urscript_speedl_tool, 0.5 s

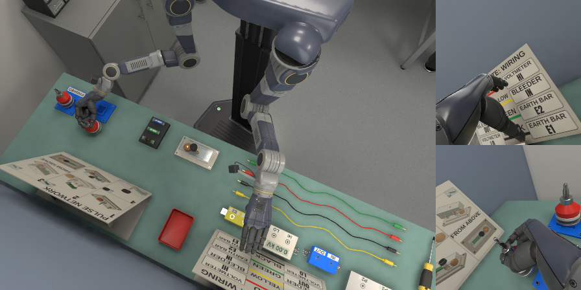R -540 1103 490, 1 46 -89, -100 5 2, 7, tips 16 31 124, 16 61 125, 7 45 62, -10 43 56, -22 42 51. L 75 984 69, -13 87 -48, 22 50 84, 96, tips 15 12 123, 21 -106 124, 4 -106 125, -13 -107 122, -28 -104 102. Base. Camera 1181, -2 94 34, 100 2 0

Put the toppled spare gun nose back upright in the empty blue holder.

speedl(in_tool([-0.017, -0.004, -0.031, 0.14, 0.44, -0.13]), a=5) # right
rq_move(255) # right
set_thumb([0.000, 0.000, 0.000]) # right
set_index([0.000, 0.000, 0.000]) # right
set_middle([0.000, 0.000, 0.000]) # right
set_ring([0.000, 0.000, 0.000]) # right
set_little([0.000, 0.000, 0.000]) # right
speedl(in_tool([0.000, 0.000, 0.000, 0.00, 0.00, 0.00]), a=5) # left
rq_move(0) # left
set_thumb([0.000, 0.000, 0.000]) # left
set_index([0.000, 0.000, 0.000]) # left
set_middle([0.000, 0.000, 0.000]) # left
set_ring([0.000, 0.000, 0.000]) # left
set_little([0.000, 0.000, 0.000]) # left
set_base([0.000, 0.000, 0.000])
